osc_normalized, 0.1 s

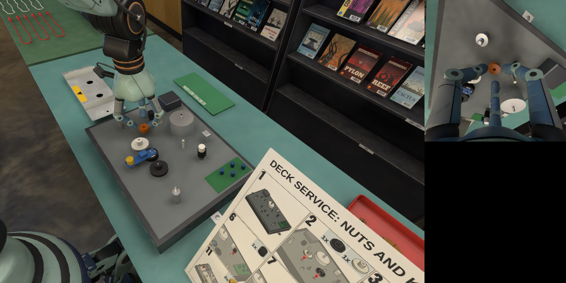R 320 128 887, 0 0 -100, 100 -8 0, 32, tips 0 -24 146, 20 12 146, -22 13 146. Base. Camera 138 -286 1295, 49 45 -75, 72 -69 6

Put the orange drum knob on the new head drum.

[0.000, 0.000, 0.000, 0.000, 0.000, 0.000, 0.51, 0.000, 0.000, 0.000, 0.000, 0.000, 0.000, 0.000, 0.000, 0.000, 0.000, 0.000, 0.000]
